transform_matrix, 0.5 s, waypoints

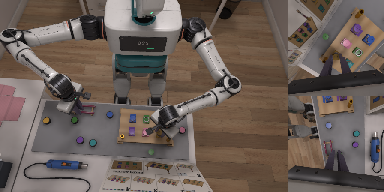R 373 -303 132, 0 0 -100, 94 -33 0, 13. L 467 94 69, 0 0 -100, -75 -66 0, 27. Base. Camera 706 -35 989, -43 5 -90, 2 100 5
right matrix: 0.331 0.944 0.001 0.373 0.944 -0.331 -0.001 -0.303 -0.001 0.001 -1.000 0.132; gripper: 0.013
left matrix: 0.660 -0.751 -0.002 0.467 -0.751 -0.660 -0.002 0.094 0.000 0.003 -1.000 0.069; gripper: 0.027
base: 0.000 0.000 0.000

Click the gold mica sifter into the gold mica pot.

right matrix: 0.331 0.944 0.002 0.373 0.944 -0.331 -0.001 -0.303 0.000 0.002 -1.000 0.132
left matrix: 0.660 -0.751 0.002 0.468 -0.751 -0.660 -0.001 0.094 0.002 -0.001 -1.000 0.060; gripper: 0.042
